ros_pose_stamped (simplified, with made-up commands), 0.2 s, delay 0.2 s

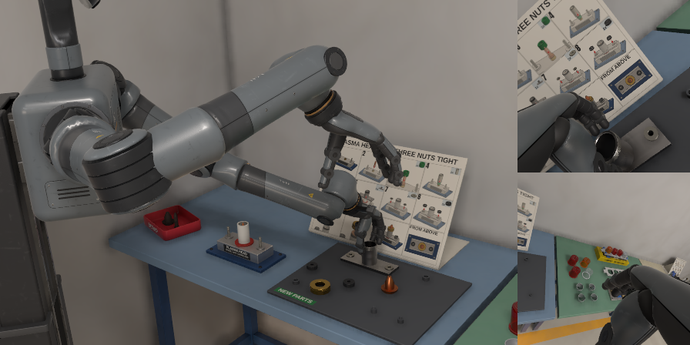R 543 -270 439, 0 0 -100, 100 0 0, 96, tips 17 -13 122, 29 106 123, 6 107 125, -18 107 121. L 713 178 62, 0 0 -100, -78 -63 0, 54, tips 17 -12 124, 27 -82 125, 6 -82 124, -13 -41 66. Camera 230 -1270 853, 13 93 -35, 98 -16 -7
right_pose: {position: {x: 0.5432, y: -0.2698, z: 0.4391}, orientation: {x: -0.707, y: -0.707, z: 0.000, w: 0.000}}
right_gripper: {position: 0.0960}
right_thumb: {thumb_x: 0.0168, thumb_y: -0.0127, thumb_z: 0.1219}
right_index: {index_x: 0.0291, index_y: 0.1060, index_z: 0.1235}
right_middle: {middle_x: 0.0056, middle_y: 0.1070, middle_z: 0.1246}
right_ring: {ring_x: -0.0180, ring_y: 0.1068, ring_z: 0.1211}
left_pose: {position: {x: 0.7132, y: 0.1780, z: 0.0622}, orientation: {x: -0.902, y: 0.431, z: 0.000, w: 0.000}}
left_gripper: {position: 0.0536}
left_thumb: {thumb_x: 0.0168, thumb_y: -0.0116, thumb_z: 0.1236}
left_index: {index_x: 0.0267, index_y: -0.0817, index_z: 0.1248}
left_middle: {middle_x: 0.0056, middle_y: -0.0816, middle_z: 0.1243}
left_ring: {ring_x: -0.0131, ring_y: -0.0406, ring_z: 0.0663}

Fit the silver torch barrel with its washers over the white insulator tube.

right_pose: {position: {x: 0.5431, y: -0.2695, z: 0.4393}, orientation: {x: -0.707, y: -0.708, z: 0.000, w: 0.000}}
left_pose: {position: {x: 0.7134, y: 0.1779, z: 0.0269}, orientation: {x: -0.903, y: 0.430, z: 0.000, w: 0.000}}
left_gripper: {position: 0.0539}
left_thumb: {thumb_x: 0.0168, thumb_y: -0.0114, thumb_z: 0.1236}
left_index: {index_x: 0.0263, index_y: -0.0819, index_z: 0.1248}
left_middle: {middle_x: 0.0056, middle_y: -0.0817, middle_z: 0.1243}
left_ring: {ring_x: -0.0134, ring_y: -0.0407, ring_z: 0.0658}
